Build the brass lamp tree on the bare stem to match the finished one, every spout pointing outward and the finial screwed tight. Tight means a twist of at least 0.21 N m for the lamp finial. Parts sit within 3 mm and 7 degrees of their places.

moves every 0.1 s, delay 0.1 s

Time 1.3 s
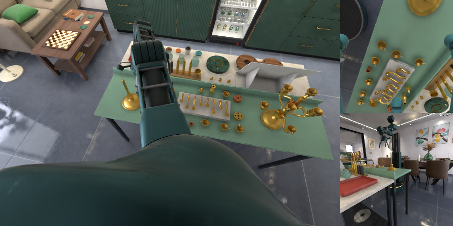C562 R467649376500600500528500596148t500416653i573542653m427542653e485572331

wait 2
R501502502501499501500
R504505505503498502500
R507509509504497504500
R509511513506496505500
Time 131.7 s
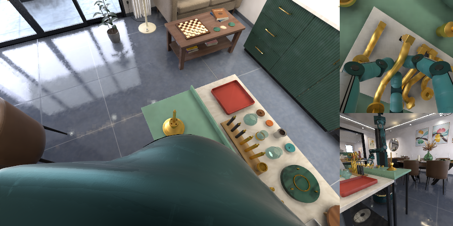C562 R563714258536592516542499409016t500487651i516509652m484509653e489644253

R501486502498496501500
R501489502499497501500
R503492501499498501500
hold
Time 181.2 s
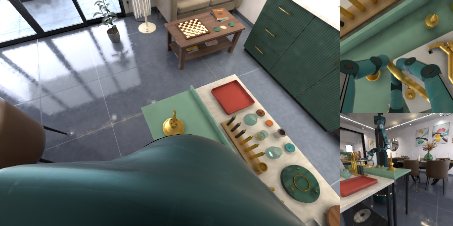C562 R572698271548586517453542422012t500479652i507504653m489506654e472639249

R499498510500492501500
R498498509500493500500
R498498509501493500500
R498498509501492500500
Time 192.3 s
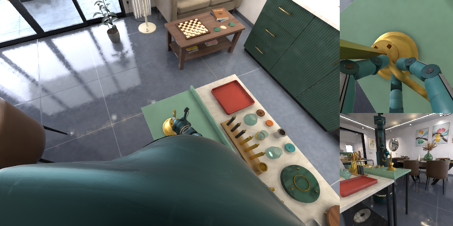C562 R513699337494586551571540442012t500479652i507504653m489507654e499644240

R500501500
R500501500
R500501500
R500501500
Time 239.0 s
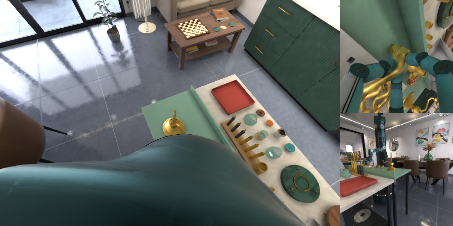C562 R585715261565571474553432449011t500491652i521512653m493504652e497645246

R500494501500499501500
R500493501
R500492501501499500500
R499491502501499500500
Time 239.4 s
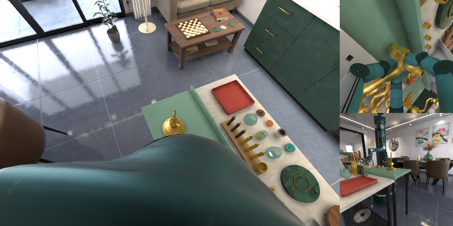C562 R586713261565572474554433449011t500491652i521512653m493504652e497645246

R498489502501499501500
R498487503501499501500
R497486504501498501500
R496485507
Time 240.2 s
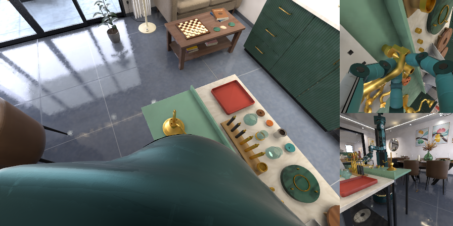C562 R583701267565573480557435450011t500491652i521512653m493504652e494644245

R491488516500497500500
R491489517500497500500
R491489518501497500500
R490490518501496501500
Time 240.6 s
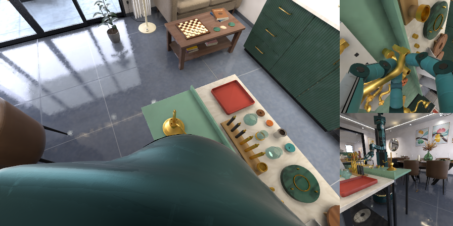C562 R579697274566573483560435453011t500491652i521512653m493504652e493644243

R489490518
R489491517500497500500
R489491517500497500500
R489492517501497501500
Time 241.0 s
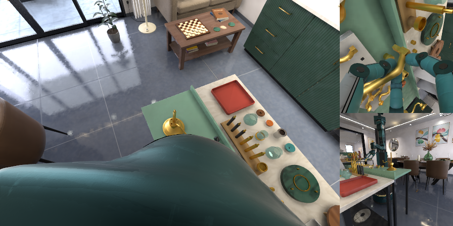C562 R575693281567573487562436455011t500491652i521512653m493504652e494644242

R489492518501497501500
R488493518500497500500
R487493519500497500500
R487494519
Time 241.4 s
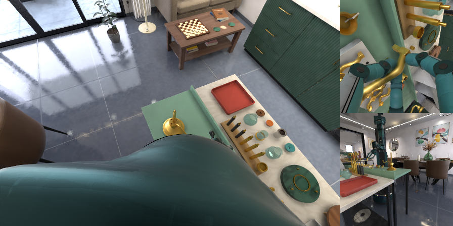C562 R570690289567574490564436457011t500491652i521512653m493504652e495644241

R486496518501498501500
R485497516501498501500
R484498514501498501500
R482498512
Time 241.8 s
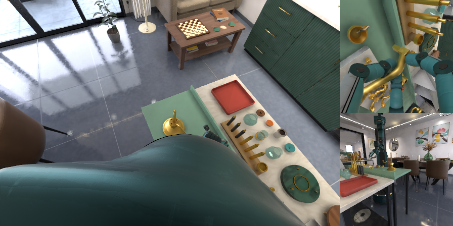C562 R564688296567574492565437458011t500491652i521512653m493504652e497644241

R481498511501498500500
R481497510
R482497508
R483498506500499501500
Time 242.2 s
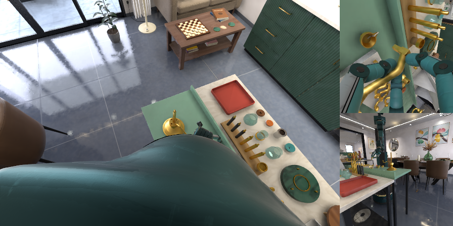C562 R556687300567574494566437459011t500491652i521512653m493504652e498644239

R485498505
R486498505
R488498505
R490499503
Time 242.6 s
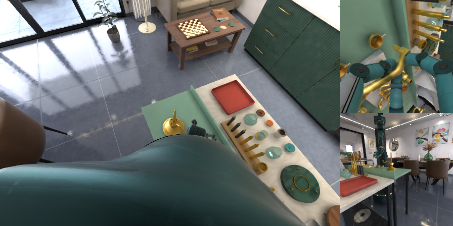C562 R550687303567574495567437460011t500491652i521512653m493504652e499644238

R493499503501499501500
R494499502
R494499502
hold
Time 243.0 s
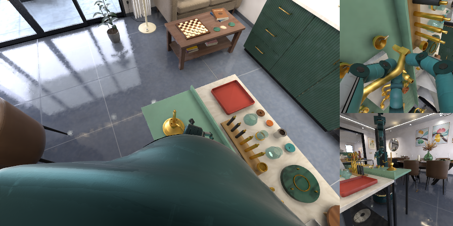C562 R547686304566575496567438459011t500491652i521512653m493504652e499644238

hold
hold
R498499501
R495499502
R494498502
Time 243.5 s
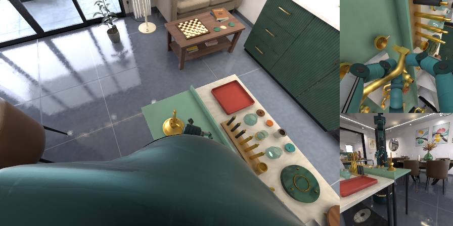C562 R546686304566575496567438459011t500491652i521512653m493504652e499644237

R493499502
R492499503
R490499503500499500500
R488499504
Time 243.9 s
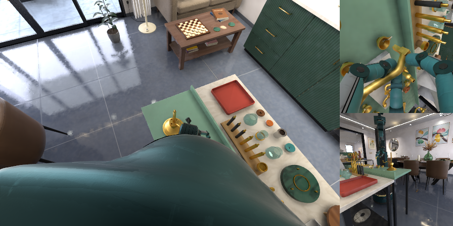C562 R543686305566575496567438460011t500491652i521512653m493504652e500644238

R486499504
R484499505
R483499506500499501500
R482498506
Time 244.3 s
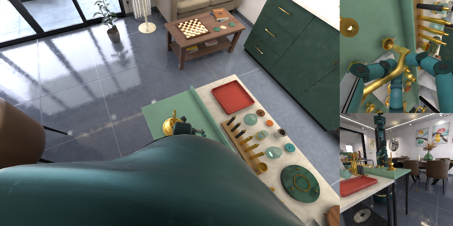C562 R536686307566575497568438460011t500491652i521512653m493504652e502644238

R481498507500499501500
R480498507
R479499508501499501500
R479499509
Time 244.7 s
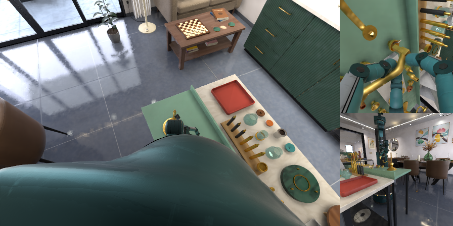C562 R529685310566575498569439461011t500491652i521512653m493504652e503644239

R479500510500498501500
R479501510
R479501509500498500500
R480501508
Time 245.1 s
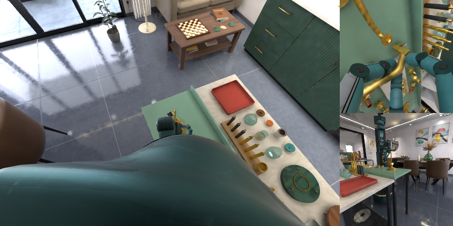C562 R520685314566576499570439462011t500491652i521512653m493504652e504645243

R480502508501498501500
R479502508
R479502509500498501500
R479502509500498501500
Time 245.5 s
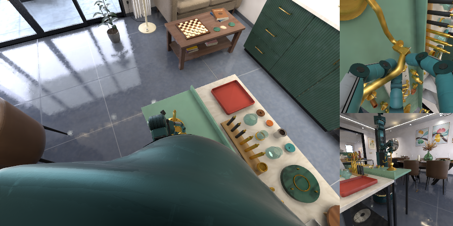C562 R512686317565576502571440463011t500491652i521512653m493504652e503645247

R479502509
R479502508501498501500
R480503509
R481504509500498501500
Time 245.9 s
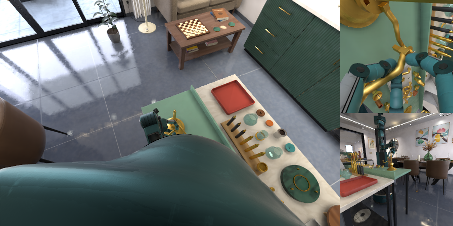C562 R503687321565576504572440465011t500491652i521512653m493504652e502645251

R481504511
R482505512500498501500
R484505513
R487506512
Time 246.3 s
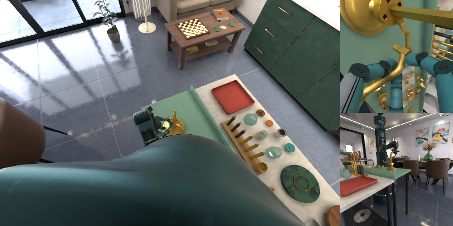C562 R495690326564576505573441466011t500491652i521512653m493504652e499644257

R491506513
R497508512
R502508511
R504508510
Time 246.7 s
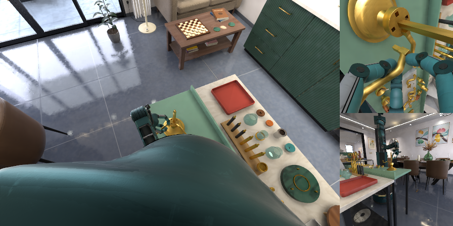C562 R493693331564576505573441466011t500491652i521512653m493504652e497644262

R504507508
R504506506
R504505504
R503504504
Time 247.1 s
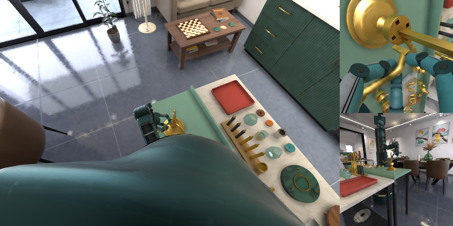C562 R494696334564576505573441466011t500491652i521512653m493504652e496643264

R502503504
R501502503
hold
hold
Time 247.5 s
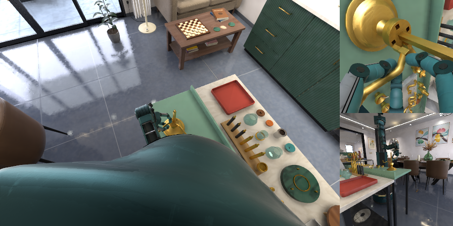C562 R495697335564576506573441466011t500491652i521512653m493504652e496643265

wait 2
R500500500501500500500
hold
R501501501501500500500
R501501501501500500500
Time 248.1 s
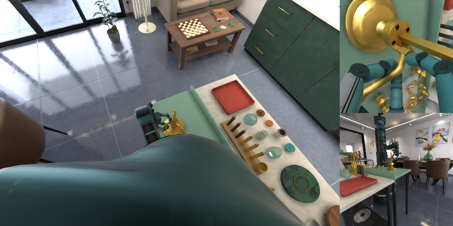C562 R495697336564576506573441466011t500491652i521512653m493504652e496643265

R502502501501500500500
R502502502501500500500
R502502502501500500500
hold
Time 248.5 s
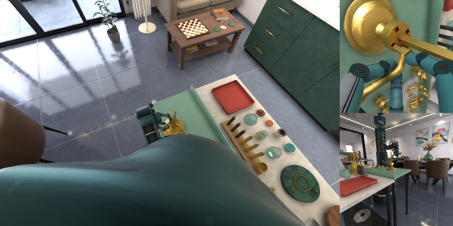C562 R496698336564576508573442465011t500491652i521512653m493504652e496643264

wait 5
R501500500
R501500501
hold
R500500500500501501500
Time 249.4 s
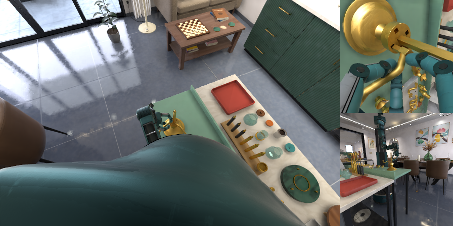C562 R496699337565576508573442465011t500491652i521512653m493504652e496643264

R500501500
R500502500
hold
R500501500
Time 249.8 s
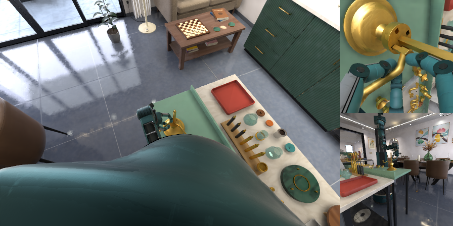C562 R496699337564576507573442464011t500491652i521512653m493504652e496643265

R500501500
R500501500
R500501500
R500502500
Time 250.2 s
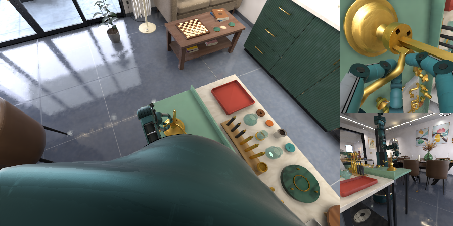C562 R496700337564576507573442464011t500492652i521512653m493504652e497643265

hold
R500501500
hold
R500501500
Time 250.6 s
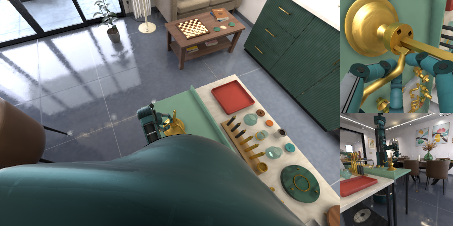C562 R496701337564576507573442464011t500492652i521512653m493504652e496643265

hold
hold
hold
hold
hold
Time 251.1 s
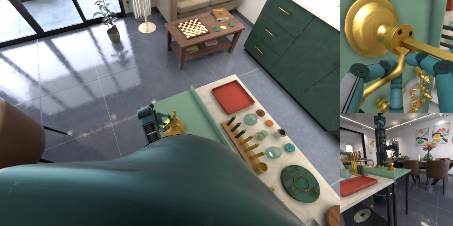C562 R496701337564576507573442464011t500492652i521512653m493504652e496643265

R500500500
R500501500
R500502500
R500502500
R500502500
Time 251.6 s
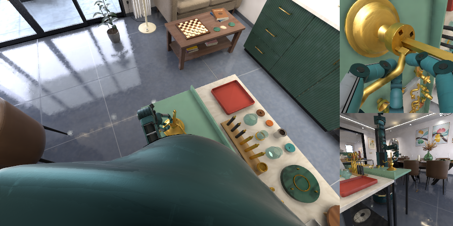C562 R496702337564576507573442464011t500492652i521512653m493504652e496643265

R500502500
R500502499
R500502499
hold
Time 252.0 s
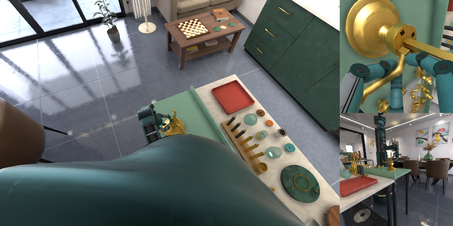C562 R496703337564576507573442464011t500492652i521512653m493504652e496643265

R500502500
R500502500
R500502500
R500502500
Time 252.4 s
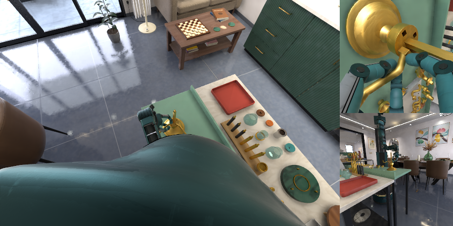C562 R496704337564576507573442464011t500492652i521512653m493504652e496643265

R500502500
R500502500
R500502500t500500501i502501499m499500500
Ri502501499
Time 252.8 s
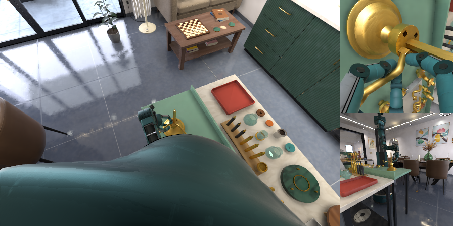C562 R496704337564576508573442464011t500492652i522513653m493504652e496643265

hold
Rt500501500
R500501500500500500500
hold
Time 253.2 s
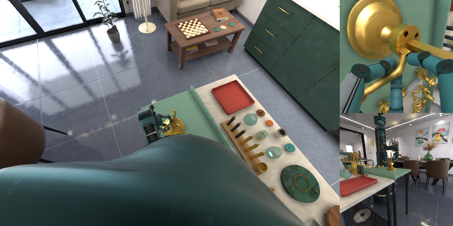C562 R496705337564576507573442464013t500492653i524514652m492505652e496643265

R500500500t500500499
hold
Ri501500500
hold
R500501500
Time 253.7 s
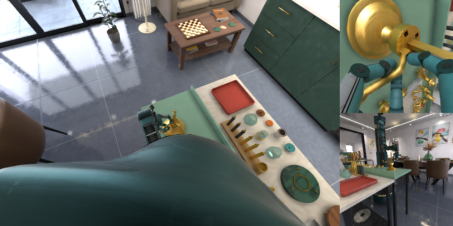C562 R496705337564576507573442464013t500491652i524514652m492505652e496643265

Rm501500500
R500501499i501501500
hold
R500501500
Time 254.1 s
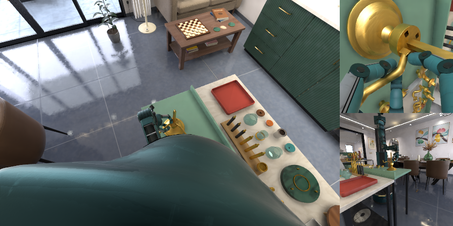C562 R496705337564576508573442464014t500491652i525514652m492504653e496643265

hold
Ri501500499
hold
hold
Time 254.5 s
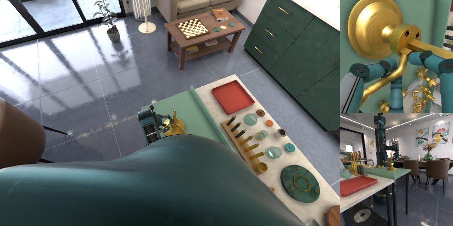C562 R496705337564576507573442464015t500491652i526515652m492504653e496643265

Ri501501500
Rt500496499i498499501m497502500
Ri497498501
Rt500496499m497502500
Rt500496499i497498501m497502500
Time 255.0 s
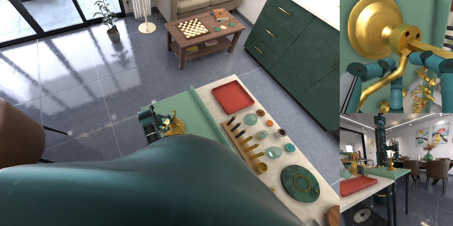C562 R496705337564576508573442464018t500489651i526515652m491505652e496643265

Rt500495500m497502500
Rt500494501i496498501m497502500
Rt500493501i495497499m497502499
R501502499t500493501i494497498m497502500
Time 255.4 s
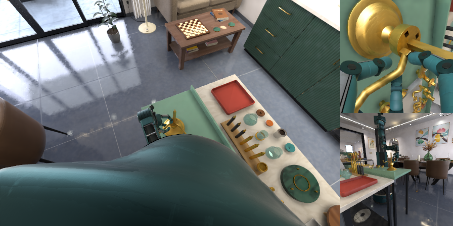C562 R496705337564576508573442464025t500482651i525515654m487508652e496643265

Rt500494501i495497498m497502500
Rm496502500
Rm496502500
Rm496502500
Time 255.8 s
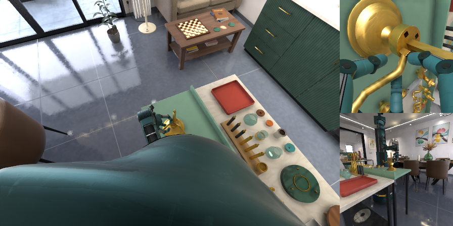C562 R496705337564576508573442464032t500475653i525514653m483510652e496643265

Rm496503501
R500501499
R500499500
R499497500
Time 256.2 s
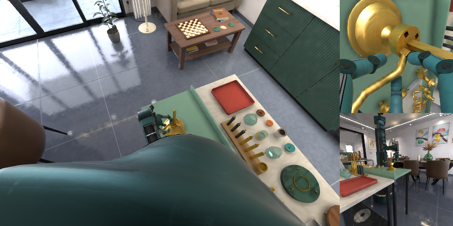C562 R496705337564576508573442464035t500475653i525514653m479512653e496643265

R499494500
R498491500i498499499
R497489500
R495488500
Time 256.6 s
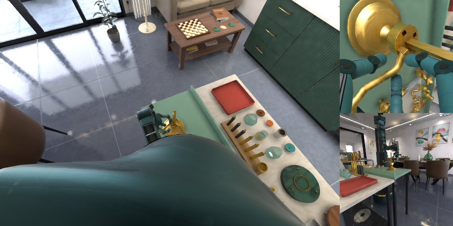C562 R496702337564576507573442464032t500475653i520512652m478512653e496643265

R495488500
R495489500
R495490500
R495492500
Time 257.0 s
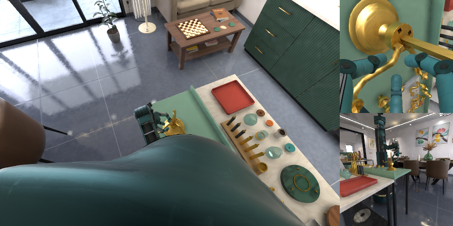C562 R494698337564576508573442464032t500475653i520511651m478512653e496643265

R496494500
R497496500
hold
hold
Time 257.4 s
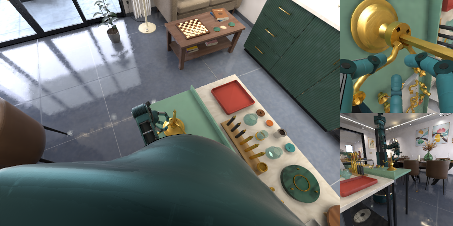C562 R492695337564576507573442464032t500475653i520511651m478512653e495643266

hold
R503497494
R507494488
R510491481
R512489477
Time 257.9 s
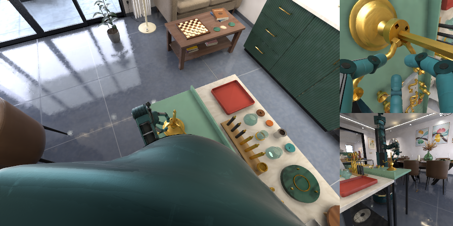C562 R493694334564576508573442464032t500475653i520511651m478512653e496643263

R514488474
R515488472
R514488471499499499500
R514488473498498499500
